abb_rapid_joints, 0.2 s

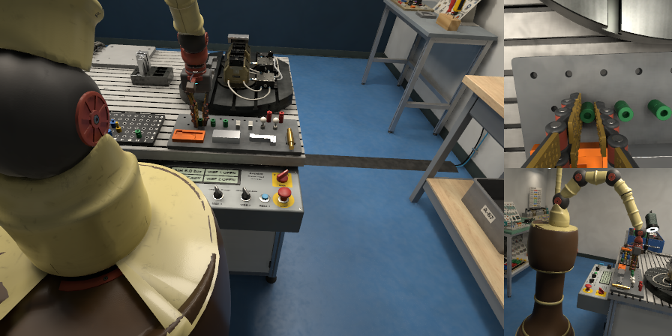R joints 17 37 35 75 0 31 -4, 626 -179 937, 0 0 -100, -22 -97 0, 16. Torso joints 410. Base. Camera -250 -154 1505, 72 -18 -67, -21 -98 4
MoveAbsJ [16.8,37.1,35.4,75.4,-0.2,31.5,-3.8], vmax, fine, tool0;
g_MoveTo 15.9;
Set_torso [410.0];
Set_base [0.0,0.0,0.0];

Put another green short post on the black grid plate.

MoveAbsJ [16.8,37.0,35.4,75.5,-0.2,31.6,-3.8], vmax, fine, tool0;
g_MoveTo 0.0;
Set_base [-0.1,-0.1,0.0];
